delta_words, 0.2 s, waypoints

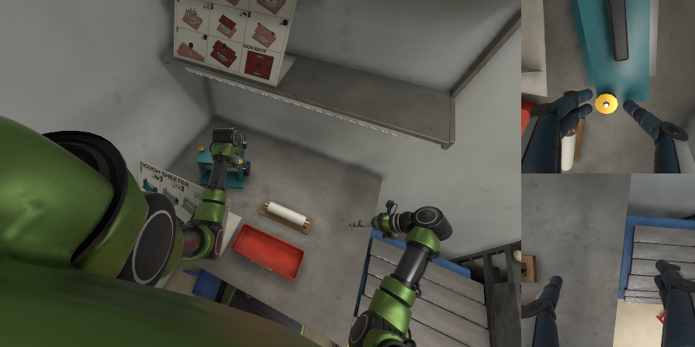R 426 805 261, 8 98 16, 96 -3 -27, 126, tips 0 -75 146, 12 74 147, -12 74 147. L -96 784 575, 0 100 0, 34 0 94, 43, tips 0 30 145, 12 -30 147, -12 -30 147. Base. Head 26 57. Camera 1808, 0 84 54, 100 0 0

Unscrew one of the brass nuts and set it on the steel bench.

R left 1 tipaway 0 L down 1 near 1 cw 42 open 1t500500500i500500500m500500500 B500500500 E499500
